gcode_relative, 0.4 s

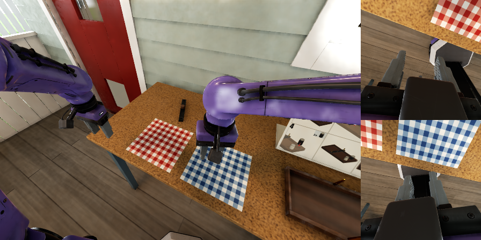R 366 -36 207, 0 0 -100, 10 -99 0, 31. L 420 367 171, 0 0 -100, -15 -99 0, 54. Base. Camera 130 14 574, 70 12 -70, 17 -99 0

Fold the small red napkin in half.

T1 G91 G1 X38.2 Y33.9 Z-44.9 A0.0 B0.0 C19.3 S29.5
T2 G91 G1 X39.1 Y-22.7 Z-33.6 A0.2 B0.1 C-27.1 S29.9
